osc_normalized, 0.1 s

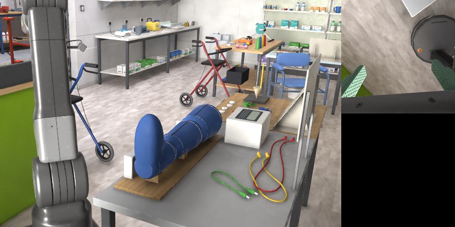R 202 426 394, 0 0 -100, 0 -100 0, 110. Base. Camera -188 -811 737, 54 78 -31, 83 -56 3

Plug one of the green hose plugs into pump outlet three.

[-0.003, -0.001, 0.001, 0.000, 0.000, 0.000, -1.00, -0.065, 0.177, -0.040]
